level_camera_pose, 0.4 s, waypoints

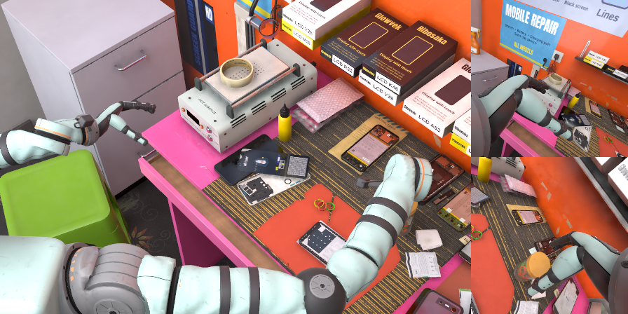R 275 1132 817, -1 100 -1, 41 1 91, 81, tips 13 -10 103, 18 89 104, 3 90 105. L -247 1050 963, 91 41 -8, -7 -3 -100, 81, tips 13 10 103, 18 -89 104, 3 -90 105. Camera 1262, -4 77 64, 100 6 0
R569783454499600499541501591081t500500500i500500500m500500500 L438762491591541492493497400081t500500500i500500500m500500500

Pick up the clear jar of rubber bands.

R570784456500600500541500591081 L440764490593536492493497400081
